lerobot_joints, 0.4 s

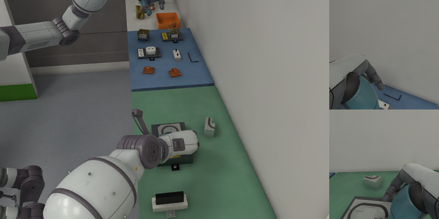R joints 123 87 -94 127 62 -32 84, 676 -308 48, 21 64 -74, 96 -28 2, 24, tips 21 27 153, 23 87 155, 9 56 79. L joints 101 41 -26 110 49 -102 71, 810 241 269, 24 -42 -87, -90 -44 -3, 34, tips 21 -21 153, 21 -95 154, 8 -55 93. Torso joints 280. Camera 392 -910 718, 29 72 -63, 93 -37 0
{"right_j1.pos": 122.9, "right_j2.pos": 87.5, "right_j3.pos": -93.9, "right_j4.pos": 127.2, "right_j5.pos": 62.4, "right_j6.pos": -32.5, "right_j7.pos": 84.2, "right_grip.pos": 20, "right_thumb_x.pos": 21.3, "right_thumb_y.pos": 27.2, "right_thumb_z.pos": 153.0, "right_index_x.pos": 22.8, "right_index_y.pos": 87.2, "right_index_z.pos": 154.9, "right_middle_x.pos": 8.8, "right_middle_y.pos": 56.2, "right_middle_z.pos": 78.9, "left_j1.pos": 100.7, "left_j2.pos": 41.3, "left_j3.pos": -25.7, "left_j4.pos": 109.7, "left_j5.pos": 49.4, "left_j6.pos": -101.6, "left_j7.pos": 71.3, "left_grip.pos": 29, "left_thumb_x.pos": 21.1, "left_thumb_y.pos": -20.6, "left_thumb_z.pos": 152.8, "left_index_x.pos": 21.5, "left_index_y.pos": -95.4, "left_index_z.pos": 154.1, "left_middle_x.pos": 8.4, "left_middle_y.pos": -54.6, "left_middle_z.pos": 92.9, "t1.pos": 279.7}

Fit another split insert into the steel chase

{"right_j1.pos": 124.2, "right_j2.pos": 86.1, "right_j3.pos": -91.4, "right_j4.pos": 127.0, "right_j5.pos": 63.5, "right_j6.pos": -36.5, "right_j7.pos": 85.8, "right_grip.pos": 24, "right_thumb_x.pos": 22.4, "right_thumb_y.pos": 24.2, "right_thumb_z.pos": 153.1, "right_index_x.pos": 22.2, "right_index_y.pos": 91.0, "right_index_z.pos": 154.9, "right_middle_x.pos": 8.8, "right_middle_y.pos": 55.2, "right_middle_z.pos": 84.0, "left_j1.pos": 100.7, "left_j2.pos": 41.3, "left_j3.pos": -25.7, "left_j4.pos": 109.6, "left_j5.pos": 49.4, "left_j6.pos": -101.5, "left_j7.pos": 71.3, "left_grip.pos": 29, "left_thumb_x.pos": 21.0, "left_thumb_y.pos": -20.5, "left_thumb_z.pos": 152.8, "left_index_x.pos": 21.6, "left_index_y.pos": -96.1, "left_index_z.pos": 154.1, "left_middle_x.pos": 8.6, "left_middle_y.pos": -54.7, "left_middle_z.pos": 92.6, "t1.pos": 279.7}
